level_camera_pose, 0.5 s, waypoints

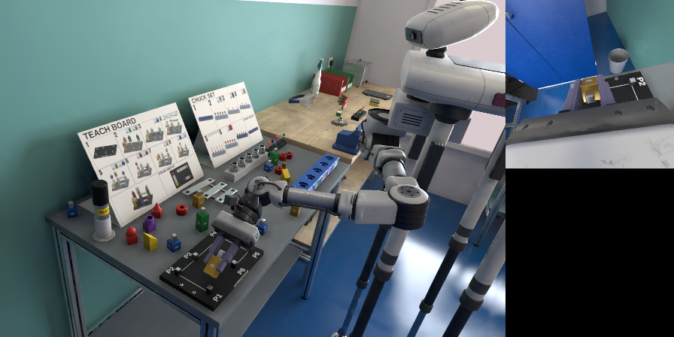R -19 605 641, -45 52 -72, -85 -1 52, 28. Base. Camera 1579, 6 47 88, 99 -12 0
R495651410455552428415499552028 B500500500

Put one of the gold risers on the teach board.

R496653411456552427414499551000
